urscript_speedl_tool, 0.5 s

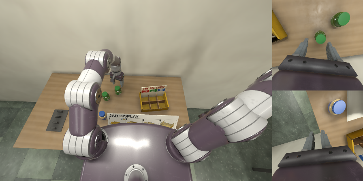R 418 749 186, 0 100 0, -98 0 18, 24. L -146 762 509, -5 99 -12, -92 1 38, 62. Base. Camera 909, 0 86 51, 100 0 0

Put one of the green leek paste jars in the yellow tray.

speedl(in_tool([0.000, 0.000, 0.000, 0.00, 0.00, 0.00]), a=5) # right
rq_move(189) # right
speedl(in_tool([-0.004, 0.021, 0.078, 0.01, 0.00, -0.18]), a=5) # left
rq_move(87) # left
set_base([0.000, 0.000, 0.000])
